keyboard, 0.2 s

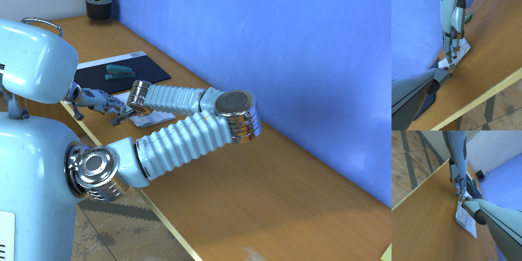R -101 733 1008, 33 94 -4, -34 16 93, 54, tips 57 140 60, 29 204 87, 4 218 92, -20 206 88, -44 176 76. L -275 752 1059, -33 94 7, -62 -16 -77, 54, tips 57 -140 60, 29 -204 87, 5 -218 91, -20 -207 87, -45 -176 76. Camera 750, 5 58 81, 100 -9 0

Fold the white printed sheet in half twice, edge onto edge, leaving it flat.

R> f13 w1 x1 L> x1
